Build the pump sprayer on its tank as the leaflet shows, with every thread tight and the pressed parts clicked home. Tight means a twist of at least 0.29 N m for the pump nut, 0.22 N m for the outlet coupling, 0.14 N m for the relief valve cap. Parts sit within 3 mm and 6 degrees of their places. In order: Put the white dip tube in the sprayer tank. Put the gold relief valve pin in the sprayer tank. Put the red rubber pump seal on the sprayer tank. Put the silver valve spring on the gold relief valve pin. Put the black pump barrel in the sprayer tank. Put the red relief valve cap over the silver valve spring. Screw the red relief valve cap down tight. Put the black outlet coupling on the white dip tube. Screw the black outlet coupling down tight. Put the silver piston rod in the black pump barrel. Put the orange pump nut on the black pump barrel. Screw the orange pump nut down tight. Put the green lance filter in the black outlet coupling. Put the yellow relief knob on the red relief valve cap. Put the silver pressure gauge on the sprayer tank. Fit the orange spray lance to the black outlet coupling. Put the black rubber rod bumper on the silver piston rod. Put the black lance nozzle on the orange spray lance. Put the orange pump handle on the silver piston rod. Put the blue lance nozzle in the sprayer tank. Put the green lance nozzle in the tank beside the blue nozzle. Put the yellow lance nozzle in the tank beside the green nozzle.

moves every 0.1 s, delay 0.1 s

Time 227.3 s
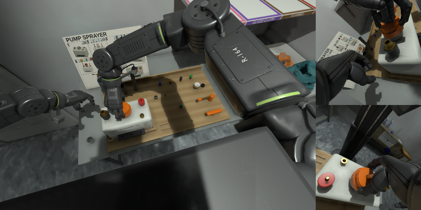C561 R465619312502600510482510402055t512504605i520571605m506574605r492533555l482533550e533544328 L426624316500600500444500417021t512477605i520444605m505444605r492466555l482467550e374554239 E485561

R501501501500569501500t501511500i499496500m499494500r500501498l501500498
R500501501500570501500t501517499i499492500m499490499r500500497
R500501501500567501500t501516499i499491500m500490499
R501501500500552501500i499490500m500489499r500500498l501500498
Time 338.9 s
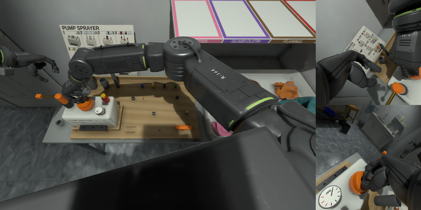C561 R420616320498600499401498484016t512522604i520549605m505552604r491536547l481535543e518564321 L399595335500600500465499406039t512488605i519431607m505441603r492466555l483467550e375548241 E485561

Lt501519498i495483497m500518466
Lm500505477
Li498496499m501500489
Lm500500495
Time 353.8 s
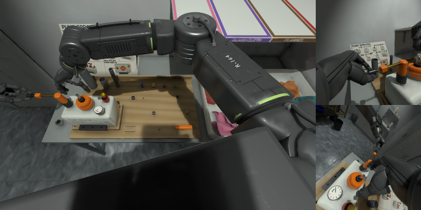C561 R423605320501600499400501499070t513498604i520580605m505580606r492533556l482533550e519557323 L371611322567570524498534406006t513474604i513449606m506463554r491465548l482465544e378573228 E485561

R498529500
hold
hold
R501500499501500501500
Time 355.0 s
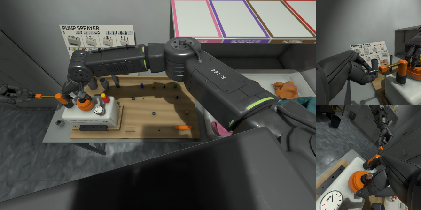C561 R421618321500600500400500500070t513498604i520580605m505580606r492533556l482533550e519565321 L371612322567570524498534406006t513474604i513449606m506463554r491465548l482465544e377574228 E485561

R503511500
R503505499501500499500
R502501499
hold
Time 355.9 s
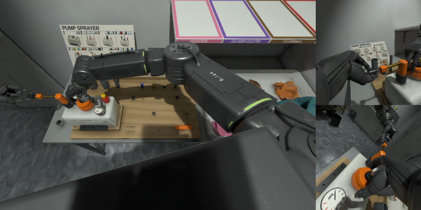C561 R421621321501600501400501500070t513498604i520580605m505580606r492533556l482533550e518567321 L371612322567570524498534406006t513474604i513449606m506463554r491465548l482465544e377574228 E485561

hold
hold
R502499499
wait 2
Rt500506500i500496500m500496500
hold
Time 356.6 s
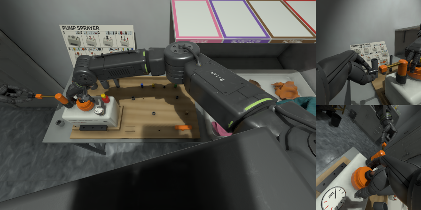C561 R421621321501600501400501500065t513500604i520578605m505579606r492533556l482533550e519567321 L371612322567570524498534406006t513474604i513449606m506463554r491465548l482465544e377574228 E485561

Rt500506500i500496500m500496500
Rt500506500i500496500m500495500
Rt500506500i500496500
Rt500505500i500501500m500500499
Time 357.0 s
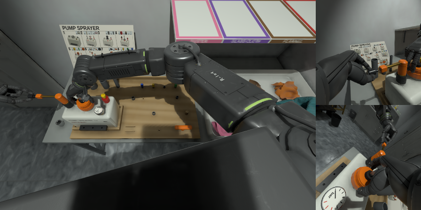C561 R421621321501600501400501500055t513507604i520575605m505575606r492533556l482533550e519567321 L371612322567570524498534406006t513474604i513449606m506463554r491465548l482465544e378574228 E485561

Rt500505500i500501500
Rt499500500
Rt500505500i500496500m500496500r500500499
Rt501511499i499493500m500492500r500500498l501501498
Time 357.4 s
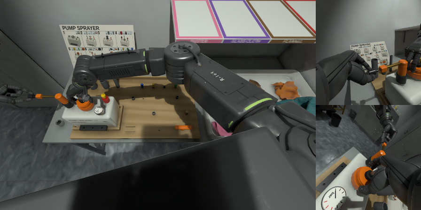C561 R421621321501600501400501500054t513509604i520576605m505576605r492533555l482533550e519567321 L371612322567570524498534406006t513474604i513449606m506463554r491465548l482465544e377574228 E485561

Rt501517498i499490500m500490499r500500497
hold
Rt501517498i500491500m500491499r500500498l500500498
Rr500500498
Rr500500498l500500498 L503498498500499500500
Ri499491500r500500498l500500498 L505496497500498501500
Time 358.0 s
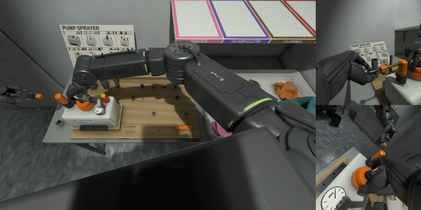C561 R421621321501600501400501500051t513511604i520574605m505574605r492533552l482533547e519567321 L371612322567570524498534406006t513474604i513449606m506463554r491465548l482465544e377574228 E485561

L506496497
Rr500500498l500501498 L504496497500499501500
hold
hold
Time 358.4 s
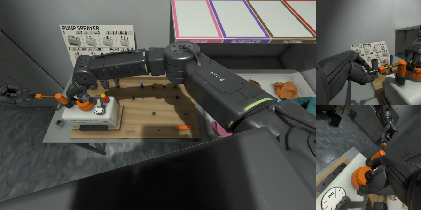C561 R421621321501600501400501500051t513511604i520574605m505574605r492533550l482534544e519567321 L372611321566570525499534406006t513474604i513449606m506463554r491465548l482465544e377572226 E485561

Rr500501499l500501499
hold
L502499499500501500500e502507503
L502499500500502499500e503510507
Rr500501499 L504499501500502499500e503511507
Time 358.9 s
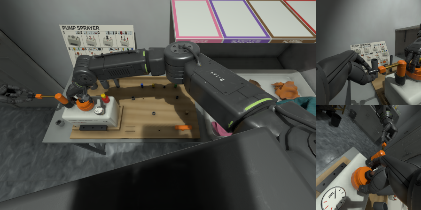C561 R421621321501600501400501500051t513511604i520574605m505574605r492534548l482535543e519567321 L372611321567570524498534406006t513474604i513449606m506463554r491465548l482465544e377573226 E485561

L507499500e502508504
L508499499
L507499499
hold
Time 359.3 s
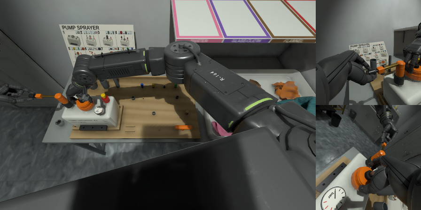C561 R422621321501600501400501500051t513510605i520574605m505574605r492535547l482535543e519567321 L374611321567570524498534406006t512474604i513449606m506463554r491465548l482465544e378575226 E485561

Rt500517497r499501499
hold
hold
L503499498t503489497i502511496
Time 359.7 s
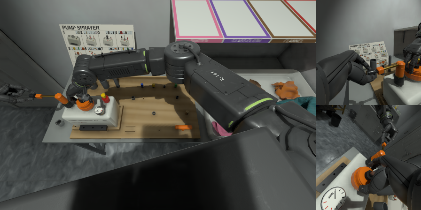C561 R422621321501600501400501500051t512510604i520574605m505574605r491536547l482535543e519567321 L374611321567570524498534406006t512474604i513449606m506463554r491465548l482465544e378575226 E485561

Lt503485495i502515494
L505499498m500500499r500499499l501500499
L508499499t503485495
L510499499i503515495l500500499
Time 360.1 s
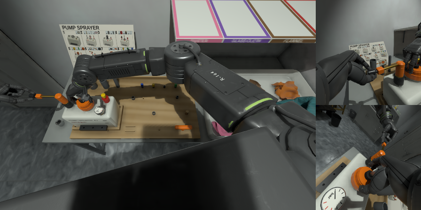C561 R422621321501600501400501500051t512510604i520573605m505574605r491536547l482535543e519567321 L374611321567570524498534406005t511474604i513450605m506463554r491464548l482465543e378574226 E485561

L511499499
L512499498
L513499498t506486496i502516494m500499499r500500499
L512499498
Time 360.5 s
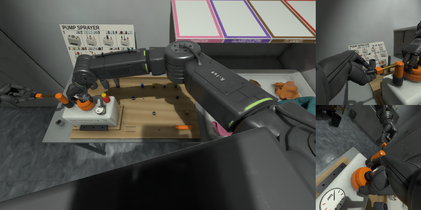C561 R422621321501600501400501500051t512508604i520572605m505572605r491536547l482535543e520567321 L377610321567570524498534406004t510472603i513450605m506462553r491464547l481465543e378574224 E485561

L509500499
hold
hold
L503500499t506489497i502511496
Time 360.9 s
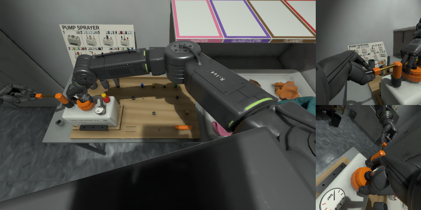C561 R422621321501600501400501500051t512508604i520572605m505572605r491536547l482535543e520567321 L377610321567570524498534406005t511473604i513450605m506462553r491464547l481465543e378574224 E485561

L502499499t506491498i502510497
L501499499t506492498i501508498
L500499499t505493498i501507498m500501501
L498499499t504493498r500500501l501500501
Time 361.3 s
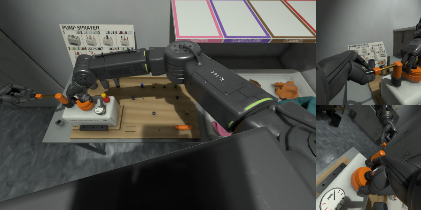C561 R422621321501600501400501500051t512509604i520572605m505573605r491536547l482535543e519567321 L377610321567570524498534406006t513474604i513449606m506462553r491464547l481465543e378574224 E485561

L496499500t503494498i501506498m500501502
L495498499r500501502l501500502
L493498499t501494499i501505499m500500502
Lt500494499l500501501
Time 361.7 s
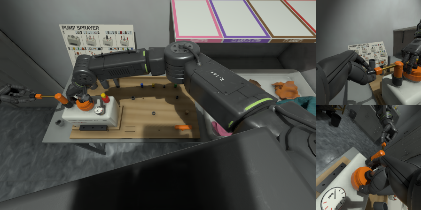C561 R421621321501600501400501500051t512510604i520574605m505574605r491536547l482535543e519567321 L374610321568570524498534406006t516475605i513450606m506463555r491465549l482465545e378575225 E485561

Lm500500502r500500501l500501501
Lt498494498
hold
hold
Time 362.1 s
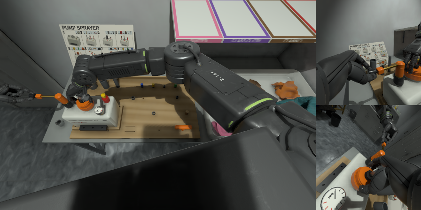C561 R421621321501600501400501500051t512510604i520574605m505574605r491536547l482535543e519567321 L374610321568570524498534406004t515473604i514451606m506463556r491465550l482466545e378575226 E485561

L495499499t499493498i500506498
L491499499m500500499
L491499499i501507498r500500499
Ll500499499
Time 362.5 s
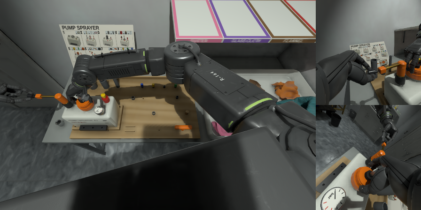C561 R421621321501600501400501500051t512510604i520573605m505574605r491536547l482535543e519567321 L371610321568570524498534406005t514474604i513450606m506463556r491465550l482466545e378575228 E485561

hold
hold
L503499498500497499500
L505500497500494497500e501504491
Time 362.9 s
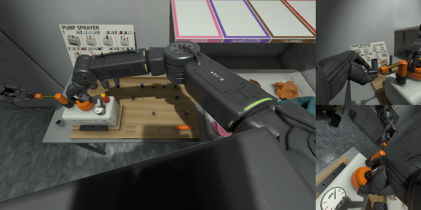C561 R421621321501600501400501500051t512510604i520574605m505574605r491536547l482535543e519567321 L371610321568570524499534406005t514474604i513449606m506463556r491465549l481465544e378575227 E485561

L506500496500492496500e502506486
L507500496500492496500
hold
hold
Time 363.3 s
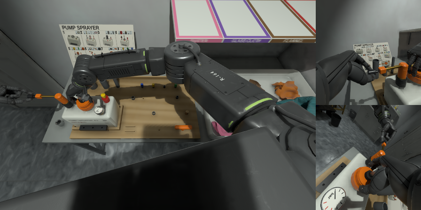C561 R421621321501600501400501500051t512510604i520574605m504574605r491536547l482535543e519567321 L372611321568567530508533406005t514474604i513449606m506463556r491465549l481465544e378576222 E485561

hold
hold
L501498499500501498500
L502498499500502496500
L504499499e504510506
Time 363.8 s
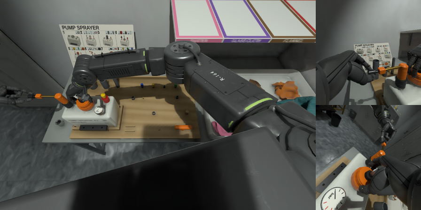C561 R421621321501600501400501500051t512510604i520574605m504574605r491536547l482535543e519567321 L372610321570565529509533406005t514474604i513449606m506463556r491465549l481465544e378577223 E485561

L507499499i501509497m500500499e504510502
hold
hold
hold
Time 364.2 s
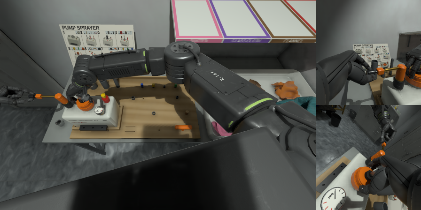C561 R422621321501600501400501500051t512510604i520573605m504574605r491536547l482535543e519567321 L374611321571564529508533406005t513474604i513449606m506463555r491465549l481465544e379579223 E485561

hold
L498500499
L495500499
L495500499
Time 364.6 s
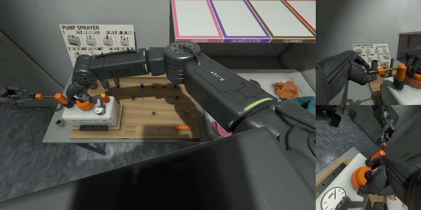C561 R421621321501600501400501500051t512510604i520574605m504574605r491536547l482535543e519567321 L372611321571564529508533406005t513474604i513449606m506463555r491465549l481465544e379579223 E485561

hold
hold
hold
L502497499501500501500
L503496499501499502500
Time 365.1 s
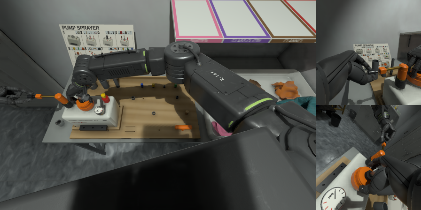C561 R421621321501600501400501500051t512510604i520574605m504574605r491536547l482535543e519567321 L372611321571564529508533406005t513474604i513449606m506463555r491465549l481465544e379579224 E485561

L504496499
L506497499
L507498499
L507499499t499493498
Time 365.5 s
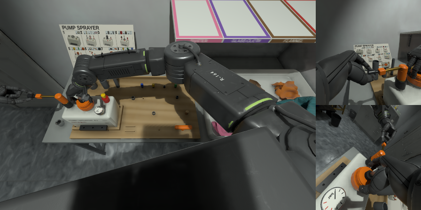C561 R421621321501600501400501500051t512510604i520574605m504574605r491536547l482535543e519567321 L373610321570565530509534406005t513474604i513449606m506463555r491465549l481465544e379579223 E485561

hold
hold
hold
hold
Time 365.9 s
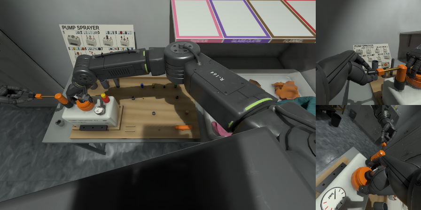C561 R422621321501600501400501500051t512510604i520574605m504574605r491536547l482535543e519567321 L374610321570565530509534406005t512474604i513450606m506463555r491465549l481465544e379579222 E485561

L499500499
L496500499t502492498
L496500499
hold
hold
